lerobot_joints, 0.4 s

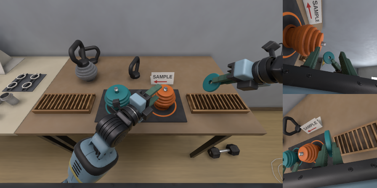R joints 80 67 -36 125 72 -76 58, 521 -293 958, 55 28 -79, -4 -93 -36, 13. L joints 41 4 -38 126 9 -45 91, 489 -58 925, 73 -68 -7, 4 -7 100, 52. Torso joints 356. Base. Head 0 50. Camera 209 0 1252, 64 0 -77, 0 -100 0
{"right_j1.pos": 80.3, "right_j2.pos": 66.9, "right_j3.pos": -35.7, "right_j4.pos": 125.2, "right_j5.pos": 71.9, "right_j6.pos": -76.5, "right_j7.pos": 58.0, "right_grip.pos": 12, "left_j1.pos": 40.6, "left_j2.pos": 4.1, "left_j3.pos": -37.9, "left_j4.pos": 125.8, "left_j5.pos": 8.7, "left_j6.pos": -44.6, "left_j7.pos": 91.4, "left_grip.pos": 47, "t1.pos": 355.8, "forward.pos": 0.0, "left.pos": 0.0, "turn_left.pos": 0.0, "pan.pos": 0.1, "tilt.pos": 49.9}

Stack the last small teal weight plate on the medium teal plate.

{"right_j1.pos": 69.3, "right_j2.pos": 60.4, "right_j3.pos": -33.5, "right_j4.pos": 131.3, "right_j5.pos": 62.3, "right_j6.pos": -57.8, "right_j7.pos": 78.6, "right_grip.pos": 0, "left_j1.pos": 61.7, "left_j2.pos": 12.4, "left_j3.pos": -33.5, "left_j4.pos": 128.9, "left_j5.pos": 28.6, "left_j6.pos": -82.0, "left_j7.pos": 87.0, "left_grip.pos": 47, "t1.pos": 355.9, "forward.pos": -0.1, "left.pos": -0.1, "turn_left.pos": 0.0, "pan.pos": 0.0, "tilt.pos": 49.9}
